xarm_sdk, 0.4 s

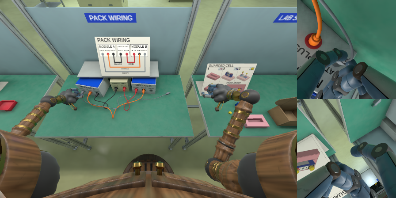R 620 -441 205, 65 30 -70, 63 30 72, 0, tips 0 34 114, 25 0 179, -1 -8 139, -25 0 179. L 696 620 61, 70 -15 -70, -68 14 -72, 0, tips 0 -34 114, 12 2 180, -1 8 139, -10 1 179. Base. Head 0 56. Camera 104 2 878, 56 0 -83, 0 -100 0
right.set_servo_cartesian([619.6, -440.7, 205.0, 134.2, 0.2, 114.9])
right.set_gripper_position(0)
right.move_thumb(0.0, 34.4, 114.4)
right.move_index(25.0, -0.2, 179.4)
right.move_middle(-0.6, -8.2, 139.1)
right.move_ring(-24.9, -0.3, 179.0)
left.set_servo_cartesian([696.4, 620.4, 60.6, -134.3, 0.0, -101.7])
left.set_gripper_position(0)
left.move_thumb(0.0, -34.4, 114.2)
left.move_index(12.1, 1.6, 179.9)
left.move_middle(-0.5, 8.4, 138.8)
left.move_ring(-10.2, 1.1, 179.1)
base.move(0.0, 0.0, 0.0)
head.move(0.1, 56.1)

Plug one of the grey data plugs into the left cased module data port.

right.set_servo_cartesian([620.0, -440.6, 204.4, 134.2, 0.1, 114.9])
right.move_thumb(0.0, 34.4, 120.9)
right.move_index(25.5, -0.2, 179.6)
right.move_middle(0.0, -15.6, 127.2)
right.move_ring(-25.4, -0.3, 179.5)
left.set_servo_cartesian([706.8, 618.6, 62.2, -134.1, 0.0, -101.6])
left.move_thumb(0.0, -34.4, 122.2)
left.move_index(0.6, -4.2, 172.8)
left.move_middle(-0.3, 16.4, 126.8)
left.move_ring(-3.3, -3.0, 174.1)
base.move(-0.1, 0.0, 0.0)
